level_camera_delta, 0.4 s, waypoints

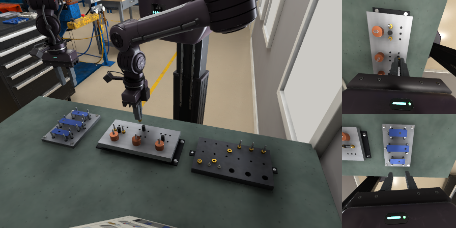R -389 388 697, 0 100 0, -99 0 16, 34. L -117 463 587, 0 100 0, 27 0 96, 5. Base. Camera 571, 0 61 79, 100 0 0

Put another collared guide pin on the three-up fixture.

R500500500500500500500 L494524501500500500495 B500500500
